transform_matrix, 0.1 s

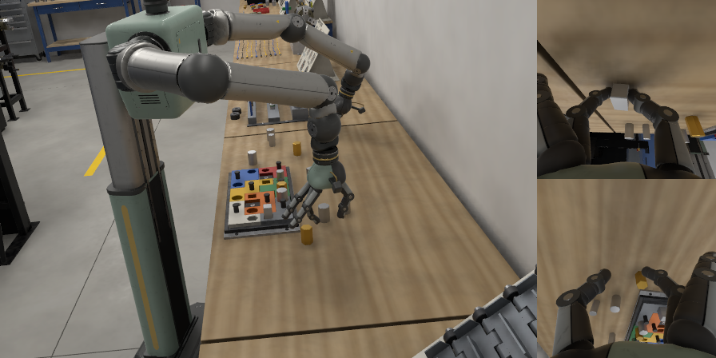R 540 -293 118, 0 0 -100, -89 -46 0, 44, tips 0 -32 145, 23 100 132, 0 30 146, -23 102 129. L 452 558 22, -42 -5 -91, 12 -99 0, 18, tips 0 10 145, 23 -103 129, 0 -26 148, -23 -102 129. Base. Camera 694 -1444 772, -23 88 -42, 97 21 -9
right matrix: 0.457 -0.889 -0.004 0.540 -0.889 -0.457 0.002 -0.293 -0.004 0.003 -1.000 0.118; gripper: 0.044; thumb: 0.000 -0.032 0.145; index: 0.023 0.100 0.132; middle: 0.000 0.030 0.146; ring: -0.023 0.102 0.129
left matrix: 0.901 0.116 -0.418 0.452 0.106 -0.993 -0.048 0.558 -0.420 -0.001 -0.907 0.022; gripper: 0.018; thumb: 0.000 0.010 0.145; index: 0.023 -0.103 0.129; middle: 0.000 -0.026 0.148; ring: -0.023 -0.102 0.129
base: 0.000 0.000 0.000

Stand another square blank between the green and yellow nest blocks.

right matrix: 0.457 -0.889 -0.004 0.540 -0.889 -0.457 0.002 -0.293 -0.004 0.002 -1.000 0.118; gripper: 0.045; index: 0.023 0.103 0.129
left matrix: 0.910 0.125 -0.395 0.453 0.115 -0.992 -0.049 0.556 -0.398 -0.001 -0.917 0.029; gripper: 0.003; thumb: 0.000 -0.005 0.139; middle: 0.000 -0.007 0.142; ring: -0.023 -0.103 0.129
